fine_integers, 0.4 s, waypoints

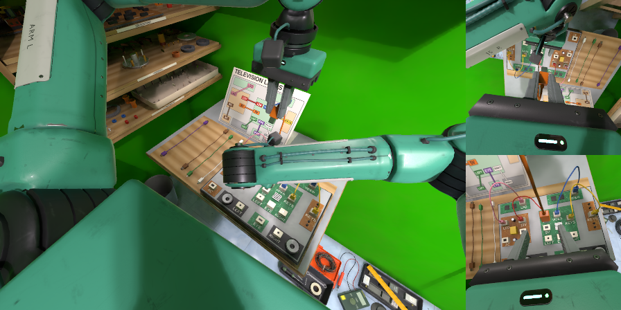R 450 134 244, 64 -7 -77, -11 -99 0, 55. L 447 139 470, 0 0 -100, 11 99 0, 17. Base. Head 32 50. Camera 121 42 709, 54 34 -77, 53 -85 0
44985,13395,24401,29140,-1604,10557,5465,44650,13853,47043,1650,31325,65,1698,0,0,0,5602,8685

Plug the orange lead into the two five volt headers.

44962,13437,24396,29151,-1582,10564,5465,44446,13446,47062,1654,31333,26,43,4,4,0,5597,8672
